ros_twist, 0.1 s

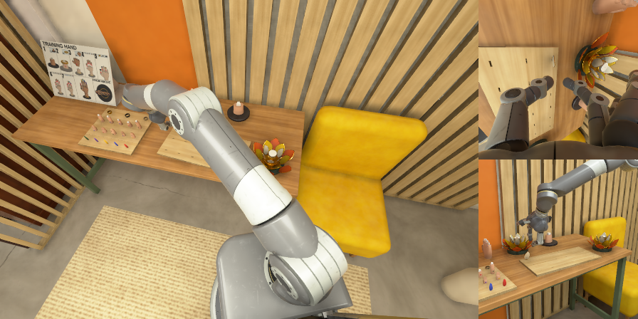R 799 333 135, 46 -23 -86, 77 -38 51, 17, tips 0 -21 176, 30 124 157, 0 19 178, -30 123 159. Base. Head -10 56. Camera 10 145 882, 55 -10 -83, -17 -98 0

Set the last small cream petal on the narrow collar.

twist: {linear: {x: 0.032, y: 0.021, z: -0.055}, angular: {x: 0.01, y: -0.05, z: -0.04}}
gripper: {position: 0.017}
thumb: {thumb_x: 0.000, thumb_y: 0.000, thumb_z: 0.000}
index: {index_x: 0.000, index_y: 0.000, index_z: 0.000}
middle: {middle_x: 0.000, middle_y: 0.000, middle_z: 0.000}
ring: {ring_x: 0.000, ring_y: 0.009, ring_z: -0.011}
cmd_vel: {linear: {x: 0.000, y: 0.000}, angular: {z: 0.00}}
head: {pan: 0.00, tilt: 0.00}
